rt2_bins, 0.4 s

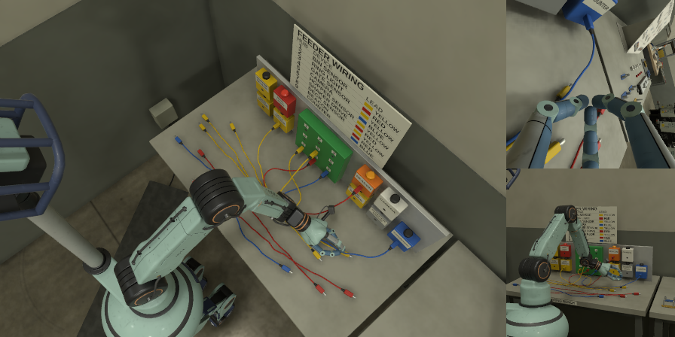R 430 -385 85, 14 -85 -50, -81 -39 43, 6, tips 0 -11 146, 9 5 146, -9 5 147. Base. Camera 96 -373 1343, 28 28 -92, 63 -78 -5

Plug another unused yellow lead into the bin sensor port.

0 166 104 114 128 126 136 199 128 122 128 133 131 128 122 131 128 128 128 128
